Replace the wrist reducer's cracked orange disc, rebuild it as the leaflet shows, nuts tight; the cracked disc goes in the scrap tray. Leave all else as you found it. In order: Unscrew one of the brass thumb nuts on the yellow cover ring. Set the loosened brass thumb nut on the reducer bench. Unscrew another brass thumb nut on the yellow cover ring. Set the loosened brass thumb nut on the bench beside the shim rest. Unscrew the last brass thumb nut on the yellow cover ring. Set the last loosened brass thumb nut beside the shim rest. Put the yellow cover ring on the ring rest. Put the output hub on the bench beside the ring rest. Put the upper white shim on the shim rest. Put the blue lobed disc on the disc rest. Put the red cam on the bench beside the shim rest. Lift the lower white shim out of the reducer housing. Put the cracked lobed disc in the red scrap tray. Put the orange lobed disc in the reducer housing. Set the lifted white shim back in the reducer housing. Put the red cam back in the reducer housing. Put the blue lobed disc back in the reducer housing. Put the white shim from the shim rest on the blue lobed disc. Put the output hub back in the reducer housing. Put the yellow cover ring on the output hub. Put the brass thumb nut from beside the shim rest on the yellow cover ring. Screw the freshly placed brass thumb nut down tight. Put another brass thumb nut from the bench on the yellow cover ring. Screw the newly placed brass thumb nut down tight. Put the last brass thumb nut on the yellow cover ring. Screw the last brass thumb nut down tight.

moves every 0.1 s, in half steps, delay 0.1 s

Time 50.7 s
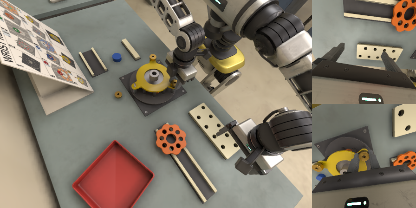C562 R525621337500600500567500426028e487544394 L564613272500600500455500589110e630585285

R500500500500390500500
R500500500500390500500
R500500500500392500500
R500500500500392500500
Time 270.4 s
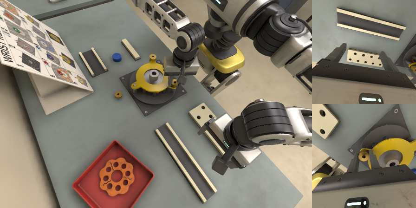C562 R525621337500600500400500506029e483560395 L548609273500600500445500584099e619564276

R500500500500608500500
R498500500500608500500e500488502
R498500500500610500500
R498500502500610500500
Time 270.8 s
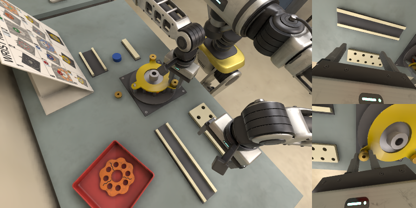C562 R526621337500600500437500577029e483558395 L548609273500600500445500584099e620563276

R498500502500610500500
R498500502500610500500
R498500502500608500500
R498500502500608500500
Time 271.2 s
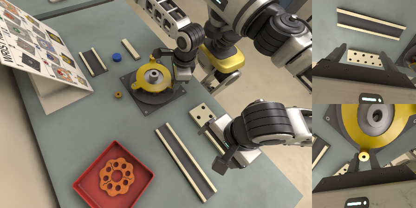C562 R526621337500600500515500599029e483556395 L548609273500600500445500584099e620563276

R497500503500610500500
R497500503500610500500
R497500503502608500500
R497500503502608500500e504482499
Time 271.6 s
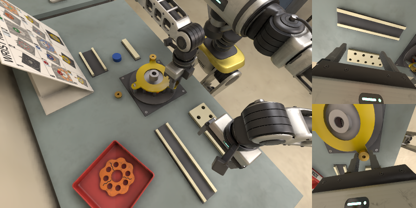C562 R526621337501600499583500555029e484555395 L548609273500600500445500584099e620563276

R499500504502610500500
R499500504502610500500
R499500504502608500500
R499500504500608500500
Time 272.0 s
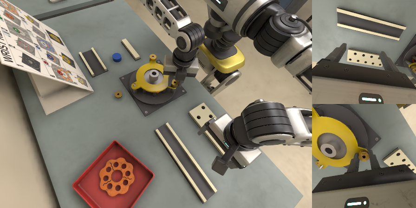C562 R525621337500600500597500475029e484551395 L548609273500600500445500584099e619564276

R499500504500610500500
R501500504502610500500
R501500504502608500500
R501500504500608498500
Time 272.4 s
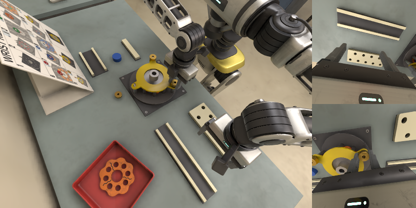C562 R525621337500600500546500411029e486548394 L548609273500600500445500584099e619564276

R502500502500608498500
R502500502500606500500
R502500502500596500500
R502500502500574500511
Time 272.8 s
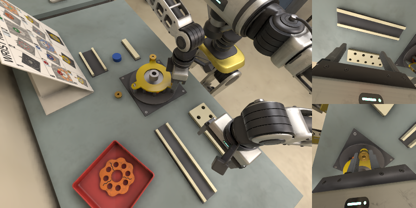C562 R525621337500600500468500405029e487544394 L548609273500600500445500584099e619564276

R502500502500514500500
R500500500500450500500
R498500500500412500500
R498500500500398500500
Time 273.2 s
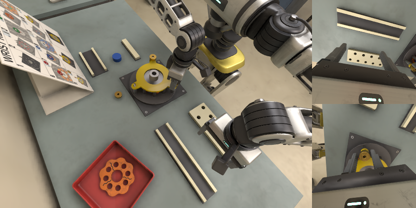C562 R525621337500600500473500404040e486546395 L548609273500600500445500584099e619564276

R500500500500392500500
R500500498500390500500
R500500500500392500500
R500498500500392500500
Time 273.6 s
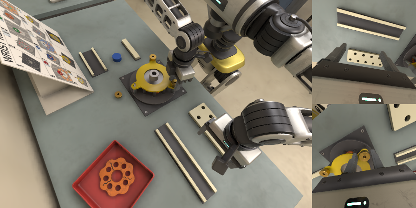C562 R525621337500600500552500415040e485549395 L548609273500600500445500584099e619564276

R500500500500390500500
R500500500500390500500
R500500500500392500500
R500500500500392500500
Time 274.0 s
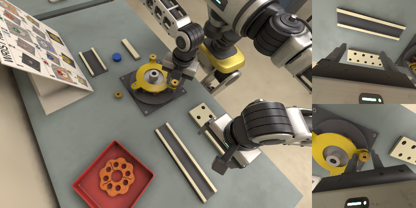C562 R525621337500600500598500482040e484553395 L548609273500600500445500584099e619564276

R500500500500392500500
R500500500500392500500
R500500500500390500500
R500500500500390500500
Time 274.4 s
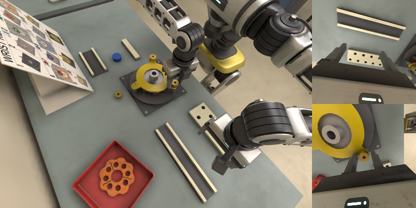C562 R525621337500600500580500560040e483555395 L548609273500600500445500584099e619564276

R500500500500392500500
R500500500500392500500
R500500500500392500500
R500500500500392500500
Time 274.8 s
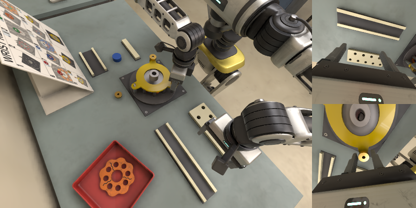C562 R525621337500600500509500600040e483557395 L548609273500600500445500584099e619564276

R500500500500390500500
R500502500500390500500
R500502500500392500500
R500500500500392500500
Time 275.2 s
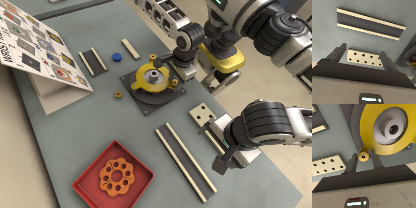C562 R525621337500600500432500573040e483559395 L548609273500600500445500584099e619564276

R500498500500390500500
R500500500500392500500
R500500500500404500500
R500500500502422500500
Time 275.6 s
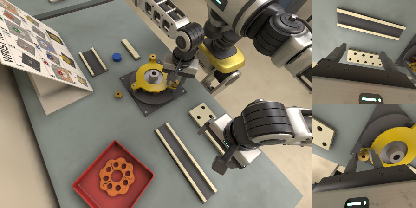C562 R525621337500600500400500501040e482560395 L548609273500600500445500584099e619564276

R500500500502454500500
R502500500500484500500
hold
hold
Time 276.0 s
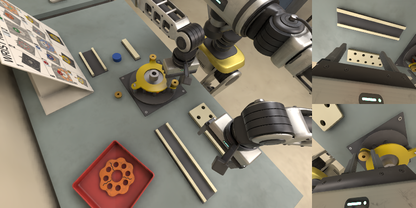C562 R525621337500600500404500472040e483560395 L548609273500600500445500584099e619564276

R500500500500534500460
R500500500500570500500
R500500500500592500500
R500500500500604500500
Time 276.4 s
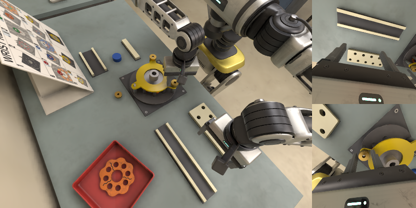C562 R525621337500600500400500507040e483560395 L548609273500600500445500584099e619564276

R500502500500608500500
R500500500500608500500
R498500500500608500500
R498500500500608500500e502484500
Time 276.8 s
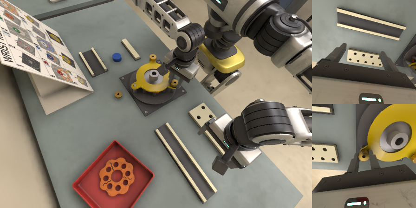C562 R526621337500600500437500578028e483559395 L548609273500600500445500584099e620564276

R498500502500610500500
R498500502500610500500
R498500502500610500500
R498500502500608500500
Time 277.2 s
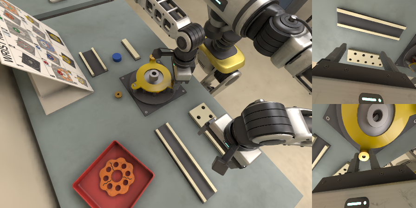C562 R526621337500600500515500599028e483556395 L548609273500600500445500584099e619564276

R497500503500608500500
R497500503502610500500
R497500503502610500500
R497500503500610500500
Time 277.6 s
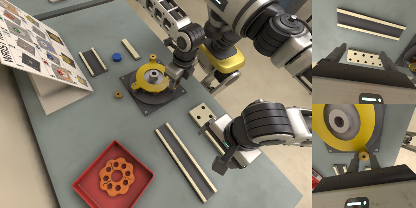C562 R526621337500600500583500555028e484554395 L548609273500600500445500584099e619564276

R499500504502608500500
R499500504502608500500
R499500504500610500500
R499500504500610500500
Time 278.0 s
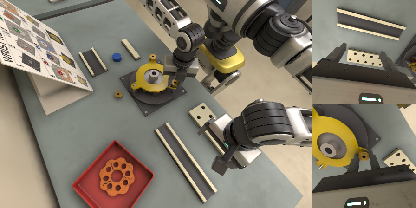C562 R525621337500600499597500475028e484552395 L548609273500600500445500584099e619564276

R499500504502608500500
R501500504500608498500
R501500504500608500500
R501500504500608500500
